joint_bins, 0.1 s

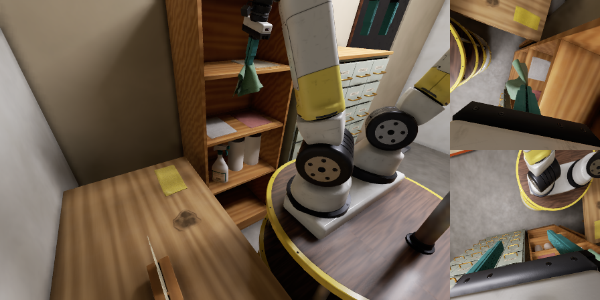R joints -27 -23 -23 91 -19 111 -1, 296 -299 1350, 0 0 -100, 0 100 0, 110. L joints 31 14 65 90 -29 77 -52, 553 54 1241, 25 1 -97, 97 3 25, 2. Camera -147 581 1363, 73 -44 -53, -51 -86 1

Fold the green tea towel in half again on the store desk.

128 128 128 128 128 128 128 255 129 128 129 128 129 127 126 7
